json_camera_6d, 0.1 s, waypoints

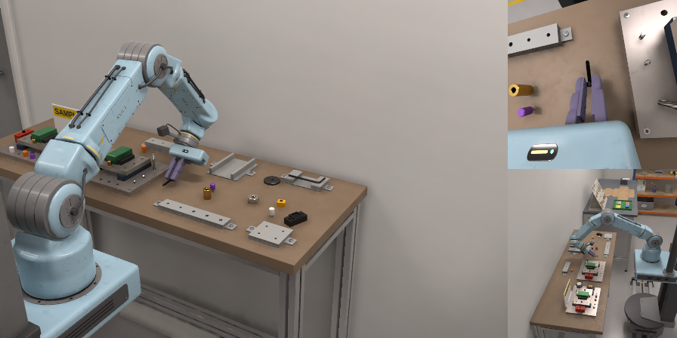R -224 17 1606, -38 87 -32, -87 -21 45, 8. Base. Camera 743, 0 -90 -43
{"arm": {"position": [-0.224, 0.017, 1.606], "rotation": [-0.324, -0.448, -0.833, -0.866, -0.213, 0.452], "gripper": 0.008}, "base": [0.000, 0.000, 0.000]}

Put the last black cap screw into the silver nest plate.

{"arm": {"position": [-0.224, 0.013, 1.604], "rotation": [-0.323, -0.448, -0.834, -0.867, -0.213, 0.451], "gripper": 0.006}, "base": [0.000, 0.000, 0.000]}
